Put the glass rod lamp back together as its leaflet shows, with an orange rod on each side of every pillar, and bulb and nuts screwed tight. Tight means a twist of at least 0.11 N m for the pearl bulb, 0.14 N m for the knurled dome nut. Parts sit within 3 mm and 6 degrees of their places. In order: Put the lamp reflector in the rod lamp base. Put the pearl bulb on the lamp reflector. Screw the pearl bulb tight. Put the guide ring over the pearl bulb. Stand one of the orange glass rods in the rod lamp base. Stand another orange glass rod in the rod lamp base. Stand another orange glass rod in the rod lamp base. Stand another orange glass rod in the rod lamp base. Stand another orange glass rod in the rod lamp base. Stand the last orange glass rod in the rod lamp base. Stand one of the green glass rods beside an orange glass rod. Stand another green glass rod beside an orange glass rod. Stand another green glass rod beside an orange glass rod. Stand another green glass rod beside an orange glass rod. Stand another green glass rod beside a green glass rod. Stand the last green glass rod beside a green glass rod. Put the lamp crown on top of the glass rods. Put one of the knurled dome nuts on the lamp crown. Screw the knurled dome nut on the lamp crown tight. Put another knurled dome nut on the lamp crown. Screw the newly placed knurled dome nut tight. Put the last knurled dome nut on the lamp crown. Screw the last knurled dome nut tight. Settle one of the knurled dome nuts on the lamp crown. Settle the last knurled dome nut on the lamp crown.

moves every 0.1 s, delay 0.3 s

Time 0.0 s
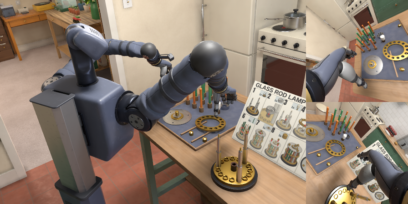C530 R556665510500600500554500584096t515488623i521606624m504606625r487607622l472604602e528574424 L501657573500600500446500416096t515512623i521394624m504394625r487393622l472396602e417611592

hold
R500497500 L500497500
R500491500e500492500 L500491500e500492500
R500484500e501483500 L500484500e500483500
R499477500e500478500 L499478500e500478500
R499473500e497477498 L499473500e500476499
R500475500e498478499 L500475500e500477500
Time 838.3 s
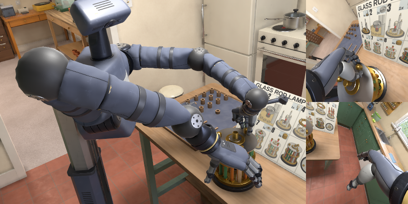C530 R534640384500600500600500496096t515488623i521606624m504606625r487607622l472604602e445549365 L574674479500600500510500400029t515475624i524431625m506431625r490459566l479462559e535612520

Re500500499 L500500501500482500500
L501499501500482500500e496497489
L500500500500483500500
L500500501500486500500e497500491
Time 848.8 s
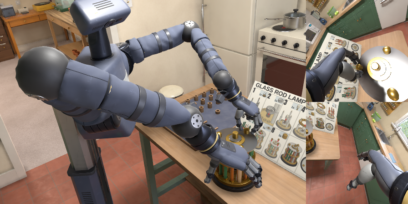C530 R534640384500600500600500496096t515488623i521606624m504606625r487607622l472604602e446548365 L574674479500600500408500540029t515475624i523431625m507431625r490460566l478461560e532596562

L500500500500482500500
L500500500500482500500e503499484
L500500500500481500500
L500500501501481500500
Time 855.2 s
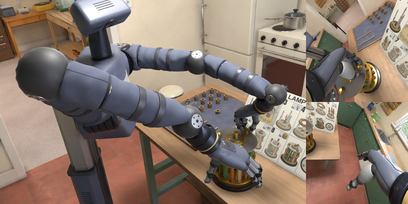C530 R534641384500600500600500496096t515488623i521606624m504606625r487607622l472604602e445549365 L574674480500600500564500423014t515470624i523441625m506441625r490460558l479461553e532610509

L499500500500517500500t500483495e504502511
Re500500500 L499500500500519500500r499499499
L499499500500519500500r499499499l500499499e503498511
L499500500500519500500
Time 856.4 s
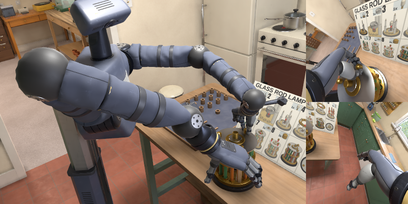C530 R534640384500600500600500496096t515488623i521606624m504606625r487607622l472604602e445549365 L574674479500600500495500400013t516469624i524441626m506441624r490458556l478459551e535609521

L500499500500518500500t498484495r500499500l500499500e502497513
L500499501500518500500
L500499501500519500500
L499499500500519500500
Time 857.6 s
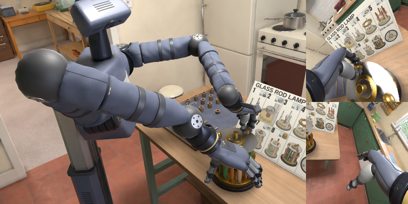C530 R534640384500600500600500496096t515488623i521606624m504606625r487607622l472604602e445549365 L574674479500600500419500441013t515469624i524441625m506440625r490457556l478458551e536603540

L500498501500519501500
L500498501500519501500
L499499501500518500500
L499499501499518500500
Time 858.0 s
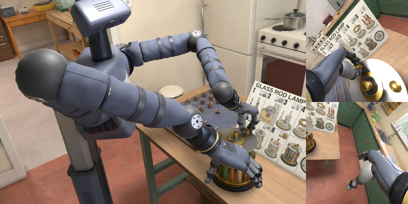C530 R534641384500600500600500496096t515488623i521606624m504606625r487607622l472604602e445549365 L574674479500600500405500467013t515469624i524441625m506440625r490457556l478458551e536601547

L500499501499519500500
L500499501500519500500t501485495
L500499501500519500500
L500499501500519500500
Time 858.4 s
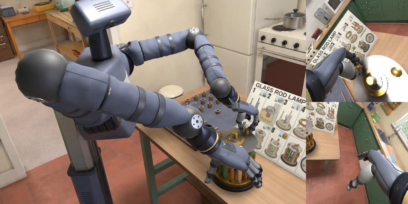C530 R534640384500600500600500496096t515488623i521606624m504606625r487607622l472604602e445549365 L574674479500600500400500492013t514469624i524441625m506440625r490457556l478458551e535600552

L500498501500519500500
L500498501499518500500
L500498501499518500500
L500498501500519500500
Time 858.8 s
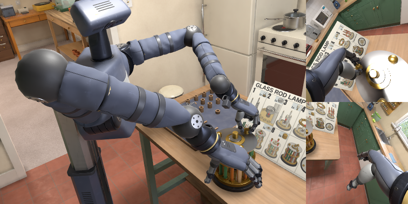C530 R534640384500600500600500496096t515488623i521606624m504606625r487607622l472604602e445549365 L574674479500600501403500524013t515469624i524441626m506440625r490457556l478458551e533599560

L500498501500519500500
L500498501500518500500
L500498501500518500500
L500499501500518501500
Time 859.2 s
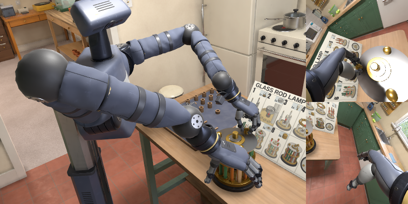C530 R534640384500600500600500496096t515488623i521606624m504606625r487607622l472604602e445549365 L574674479500600500414500551013t515469624i524441626m506440625r490457556l478458551e531598565

L500499500500517501500
L500499500499515500500e499495502
L500499500499512500500
L500499500500509500500
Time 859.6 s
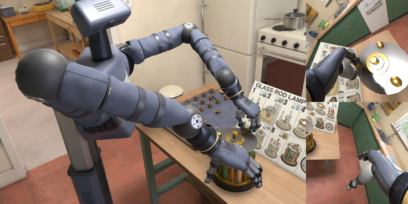C530 R534640384500600500600500496096t515488623i521606624m504606625r487607622l472604602e445549365 L574674479500600501430499572013t515468624i524441626m506440625r490457556l478458551e530597567

L500498500500506500500
hold
L500498500500501500500
hold
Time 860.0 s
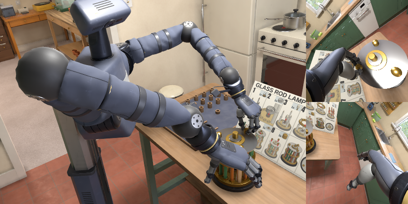C530 R534641384500600500600500496096t515488623i521606624m504606625r487607622l472604602e445549365 L574674479500600500442500581013t515469624i524441626m506440625r490457556l478458551e530597567

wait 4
L500497500
hold
hold
Lt500488496i498507497m500505498
Lt500496499i499502499m500502499
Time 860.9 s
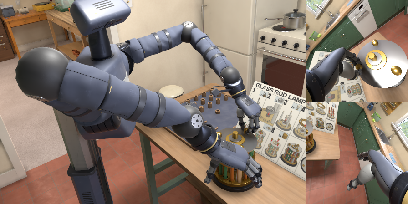C530 R534640384500600500600500496096t515488623i521606624m504606625r487607622l472604602e445549365 L574674479500600500442500582014t515469624i524441625m506440625r490457556l478458551e530597567

Lt500501500i500499500m500499500
Lt500502500i500498500m500498500
Lt500503500i500497500m500496500
Lt500503500i500496500m500496500
Lt500505500i500492500m500494500r500500503l501502502
Lt500503500m500495500r500501504l500501503
Lt500501500r500502507l500501504
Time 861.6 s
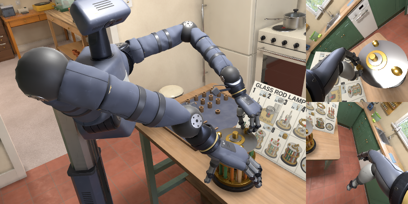C530 R534640384500600500600500496096t515488623i521606624m504606625r487607622l472604602e445549365 L574673479500600500442500582021t515473624i524438625m506436625r490457556l478458551e530596567

Lr500501504l500501503
Lr500499504l501503504
Lr500500502l501502503
Lr500500502l501501503
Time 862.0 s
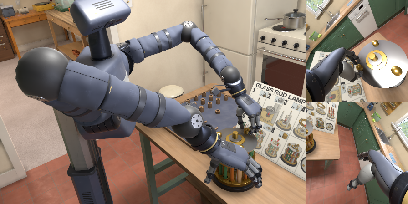C530 R534640384500600500600500496096t515488623i521606624m504606625r487607622l472604602e445549365 L574673479500600500442500582029t515476624i524431626m506432625r490459562l478459555e530596567

hold
Lr500501501
Lr500501501l500499501
hold
L499501500r500500501
